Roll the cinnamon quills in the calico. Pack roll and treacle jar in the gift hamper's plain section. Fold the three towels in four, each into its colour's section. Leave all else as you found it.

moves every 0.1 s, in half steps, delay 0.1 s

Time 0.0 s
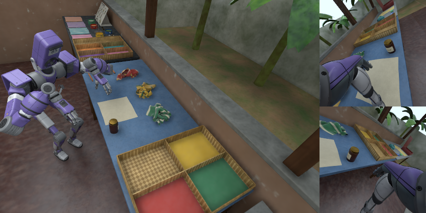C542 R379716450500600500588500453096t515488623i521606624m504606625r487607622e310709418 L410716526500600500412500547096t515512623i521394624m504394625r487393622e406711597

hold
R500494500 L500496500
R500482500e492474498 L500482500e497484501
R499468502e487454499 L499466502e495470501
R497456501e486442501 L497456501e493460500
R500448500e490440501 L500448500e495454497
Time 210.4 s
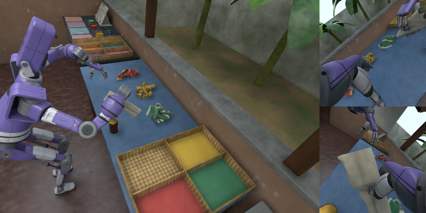C542 R453707486498600509477491597007t517538623i520558625m504562625r487559621e420696410 L399700546500600500402500480096t515510624i521397625m504396626r488395622e316673585

R508498491500492500500t499505499i500497499m500497499 Lr500499500
R505498496500494500500
R503498499m500496499 Li500499500
R500500500
hold
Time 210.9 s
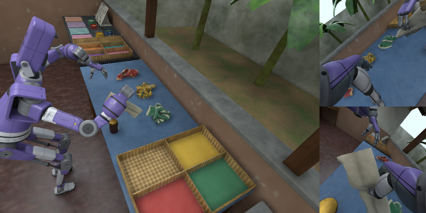C542 R455707484497600509471491595008t516537624i520558625m504562626r487559621e421694412 L399699546500600500402500480096t515511623i521394624m504395626r488394622e317672585

Rt499507498i500496499
hold
hold
B500498500
B500497500
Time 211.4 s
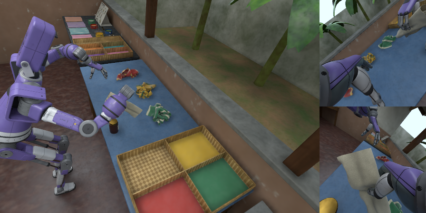C542 R455707484498600509472491595008t516536624i521558625m503562626r487559621e421694411 L399700546500600500402500480096t515511623i521395624m504395626r488394622e317673585

R501500498 B500495500
B500494500
B500493500
B500492500
B500491500
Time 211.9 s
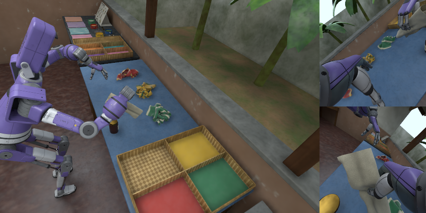C542 R456707481497600509472491595008t516536624i521558625m503562626r487559621e422694409 L401700543500600500402500480096t515511623i521395624m504395626r488394622e318673583

B500490500
B500490500
B500490500
B500490500
B500489500
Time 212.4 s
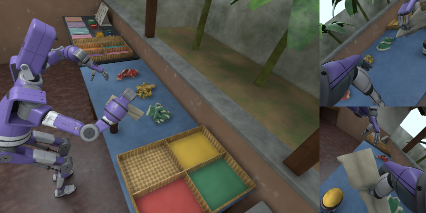C542 R459707476498600509472491595008t516536624i521557625m503562626r487559621e425694403 L403700538500600500402500480096t515511623i521395624m504395626r488394622e321673577

B500490499
B500490499
B500491500
B500492500
B500493500
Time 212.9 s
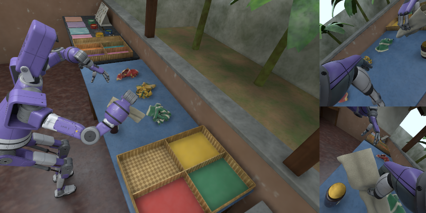C542 R461707472498600509472491595008t516536624i521557625m503562626r487559621e427694399 L406700534500600500402500480096t515511623i521395624m504395626r488394622e323673573

B500494500
L500500500 B500495500
hold
B500498500
hold
